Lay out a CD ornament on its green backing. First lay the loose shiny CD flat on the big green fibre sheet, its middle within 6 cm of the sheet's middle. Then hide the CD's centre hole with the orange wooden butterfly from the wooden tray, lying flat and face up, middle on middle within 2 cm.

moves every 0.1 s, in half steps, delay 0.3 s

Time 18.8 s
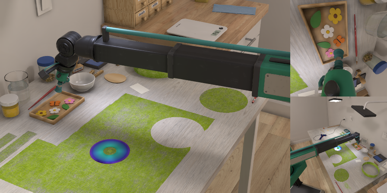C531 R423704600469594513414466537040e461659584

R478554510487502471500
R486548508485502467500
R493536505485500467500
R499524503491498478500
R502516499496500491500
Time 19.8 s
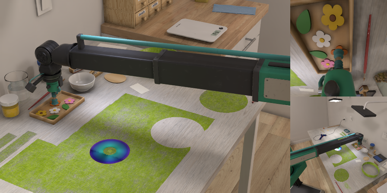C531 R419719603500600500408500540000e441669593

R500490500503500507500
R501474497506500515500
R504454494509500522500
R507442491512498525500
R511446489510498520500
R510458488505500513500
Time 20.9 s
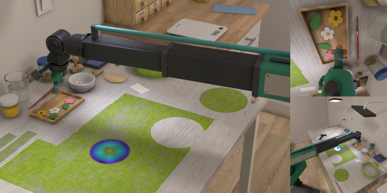C531 R421705600480598508410479539000e453658586

R509488490504498509500
R519480476509498518500
R538476453513496527500
R553478437513496534500
R567484423514494537500
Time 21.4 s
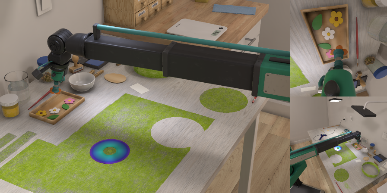C531 R423702596473595512412470537000e458656583

R568490420514494535500
R568494416512492532500
R567498418508492527500
R568500416505492518500
R568502416502492506500
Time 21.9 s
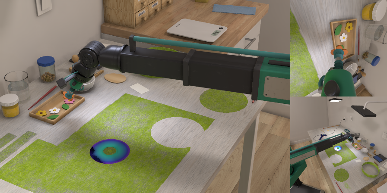C531 R440699576445581520424441527000e487659560

R571502417497492493500
R569506418493492481500
R569510418492492473500
R567516417492490467500
R563524424493490464500
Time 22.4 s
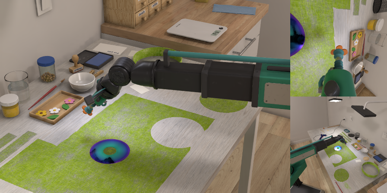C531 R456700556444581516422442522000e507660542

R557532431492492462500
R540536453492494467500
R522534472494496474500
R509522490496498484500
R503508497
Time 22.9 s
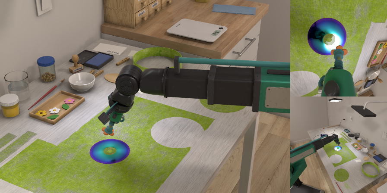C531 R471706538470595506407469519000e510660530

hold
hold
R494514500498500490500
R488528502496500478500
R484536504494500468500
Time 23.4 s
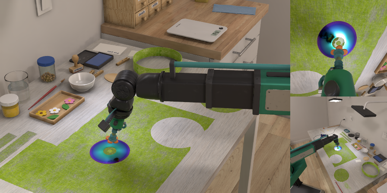C531 R472709536476597504405476518000e508661529

R491534504494500468500
R496528501495500476500
R500520500
R502514499
R500510500500500500530
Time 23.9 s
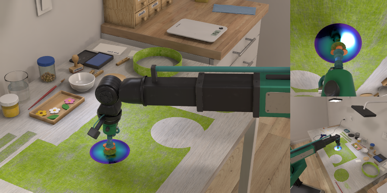C531 R470717537499600500402499519000e495667532

hold
hold
hold
hold
hold
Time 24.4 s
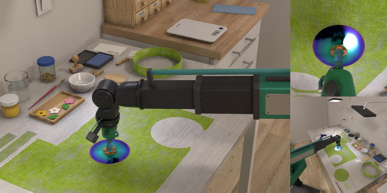C531 R470719537500600500402500519040e494669532

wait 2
R502486499502500510500
R502470499503500520500
R508452499507500529500
R513436499507500536500
R524418495507500540500
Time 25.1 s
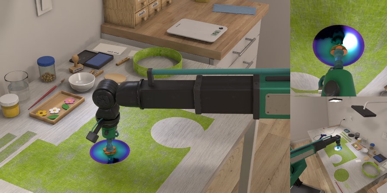C531 R470716537493600501402493519040e498666532

R534408493507500540500
R542408492508500538500
R546416491508500538500
R542434492507500536500
R532454494506500532500
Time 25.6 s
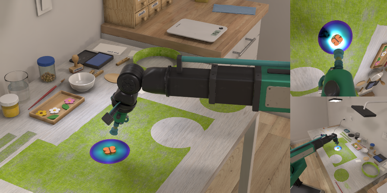C531 R476698536464593507409463518040e520652527

R516476498503500520500
hold
hold
hold
hold
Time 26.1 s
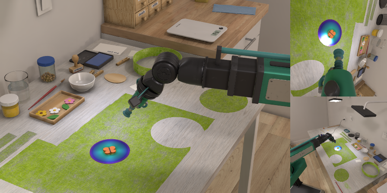C531 R484685534442581511421441515040e536648524

hold
hold
hold
hold
hold
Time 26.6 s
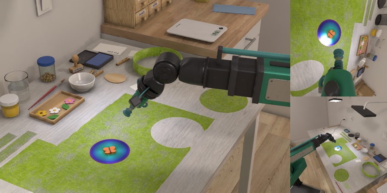C531 R484686534442581511421441515040e536648524

hold
hold
hold
hold
hold
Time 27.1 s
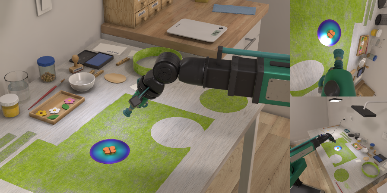C531 R484686534442581511421441515040e536648524

done
